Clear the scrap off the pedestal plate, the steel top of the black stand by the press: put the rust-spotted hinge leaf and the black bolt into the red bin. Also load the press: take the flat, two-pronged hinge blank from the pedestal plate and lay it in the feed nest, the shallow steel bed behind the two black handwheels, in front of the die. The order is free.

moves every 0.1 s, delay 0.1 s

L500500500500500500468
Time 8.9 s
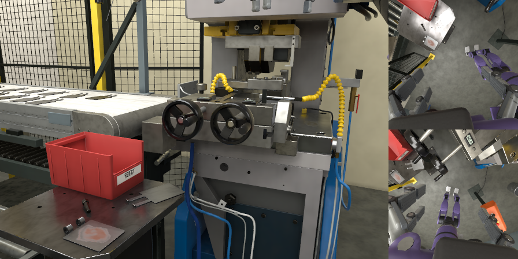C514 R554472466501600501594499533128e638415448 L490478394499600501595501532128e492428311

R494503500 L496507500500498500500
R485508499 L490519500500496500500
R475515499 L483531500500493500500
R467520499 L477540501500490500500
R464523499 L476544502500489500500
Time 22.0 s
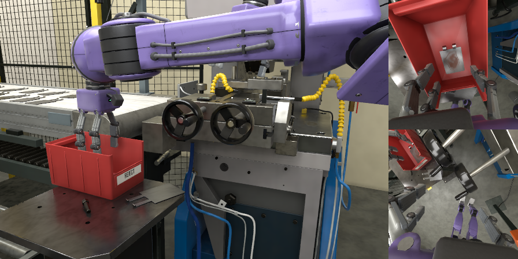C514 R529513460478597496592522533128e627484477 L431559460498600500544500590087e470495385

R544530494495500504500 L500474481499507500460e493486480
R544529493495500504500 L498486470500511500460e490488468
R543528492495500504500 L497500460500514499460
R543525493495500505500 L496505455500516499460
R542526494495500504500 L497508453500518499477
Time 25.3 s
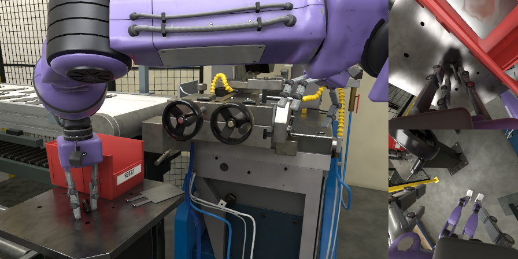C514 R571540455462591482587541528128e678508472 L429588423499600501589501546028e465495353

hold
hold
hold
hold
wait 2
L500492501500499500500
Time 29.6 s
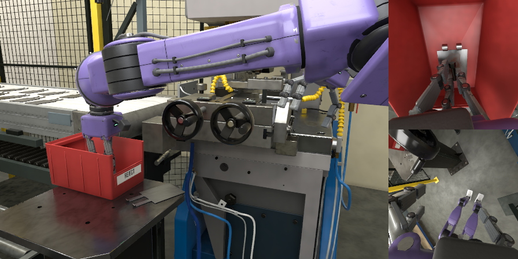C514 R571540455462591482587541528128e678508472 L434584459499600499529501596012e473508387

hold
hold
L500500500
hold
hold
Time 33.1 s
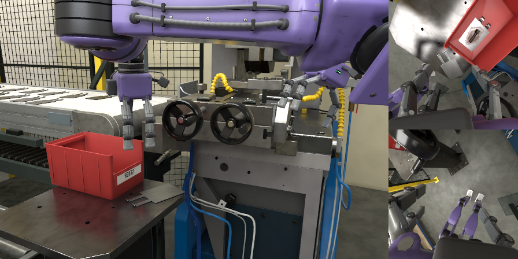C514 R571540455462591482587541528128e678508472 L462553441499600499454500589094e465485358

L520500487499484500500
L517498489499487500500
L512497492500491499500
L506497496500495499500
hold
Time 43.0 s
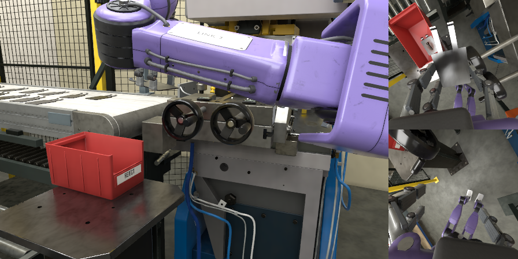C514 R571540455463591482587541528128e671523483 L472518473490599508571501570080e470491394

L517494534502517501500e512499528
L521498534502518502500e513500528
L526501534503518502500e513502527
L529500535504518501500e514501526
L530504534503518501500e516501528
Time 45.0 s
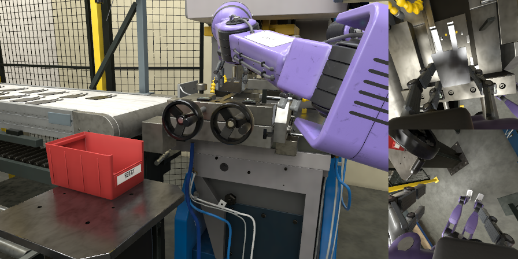C514 R571540455462591482587541528128e671522483 L534531549502596527592509461080e529493452

L505509505
L501503501
L499499500500500500500
hold
L501499499
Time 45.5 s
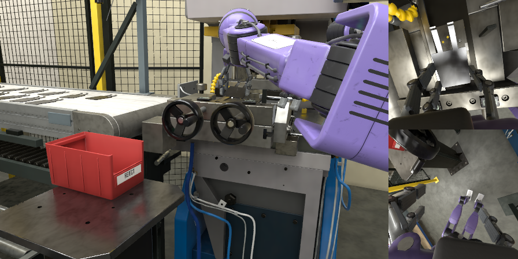C514 R571540455462591482587541528128e671522483 L536534552502596528592510462080e531494452

R500500500
hold
L500500501
L502502505
L503505508
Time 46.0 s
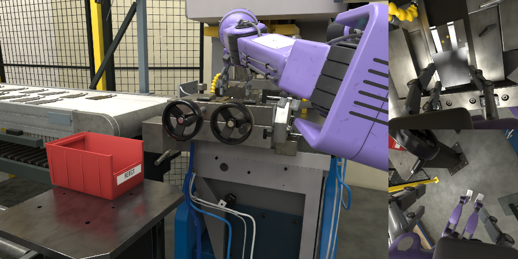C514 R571540455462591482587541528128e671522483 L536534552502596528592510462080e534494453

L503508508
L502509506501500500500
L501507502
L499505500500500500514
L499502500500500500512
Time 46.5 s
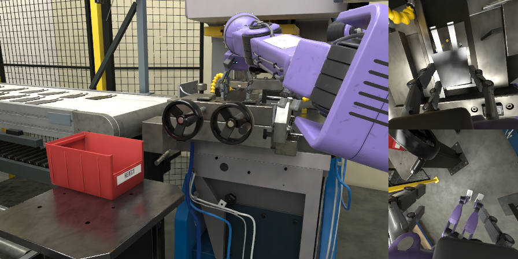C514 R571540455462591482587541528128e671522483 L537539554502596528592510462080e540495454

hold
hold
hold
hold
hold
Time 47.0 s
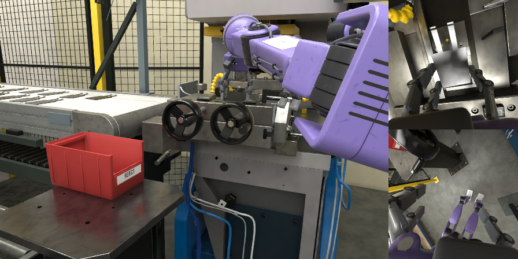C514 R571540455462591482587541528128e671522483 L537539555502596528592510462086e539495454

hold
L500500500
hold
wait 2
L498495497
L495489495
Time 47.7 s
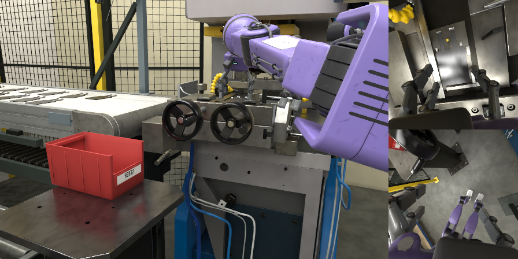C514 R571540455462591482587541528128e671523483 L537539554502596528592510462092e537495454

L490483491500500499500
L486480486499500498536
L477481481499499497500
L471483476498499497500
L467485471497500498500e458496482
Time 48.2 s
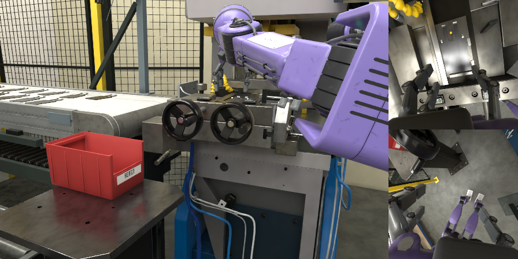C514 R571540455462591482587541528128e671523483 L528529547504596528592507463092e520494448

L467487468497500498500
L467490466496500498500
L467491466496500499500
L467493467496501499500
L468493469496501499500
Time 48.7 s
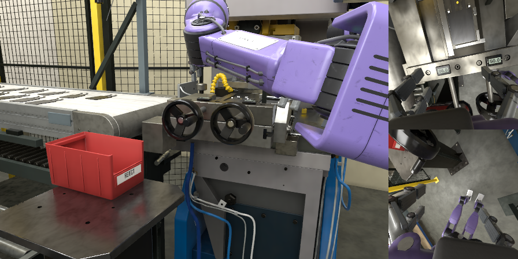C514 R571540455462591482587541528128e671523483 L510523529506597523593504462128e499494436

L473494474496500499500
L479496480497500499500
L489498489
hold
hold
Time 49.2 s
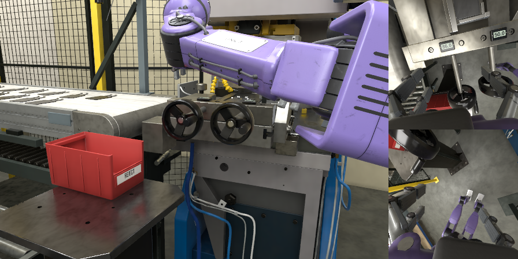C514 R571540455462591482587541528128e671523483 L499520518507598519592501462128e492494430

hold
hold
hold
L500500500
hold
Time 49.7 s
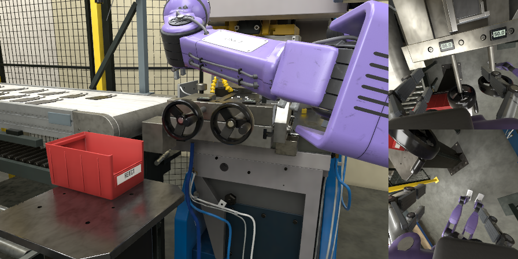C514 R571540455462591482587541528128e671523483 L499520518507598519592501462128e492494430

hold
hold
hold
hold
hold
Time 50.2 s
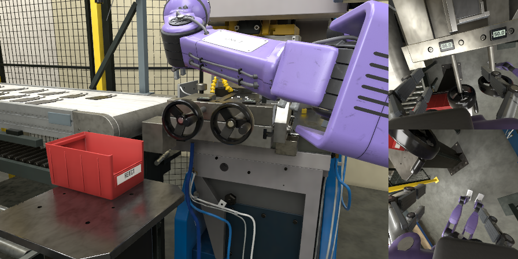C514 R571540455462591482587541528128e671523483 L500520518507598519592501462128e492494430

done
